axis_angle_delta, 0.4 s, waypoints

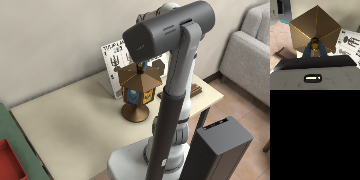R 434 -84 1049, 0 0 -100, 94 35 1, 25. Base. Camera -428 477 1826, 63 -40 -67, -47 -88 8

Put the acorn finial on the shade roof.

position: -0.2 0.0 0.0; rotation: 0.00 0.00 -1.00 24.9; gripper: 2.1
base: 0.0 0.0 0.0
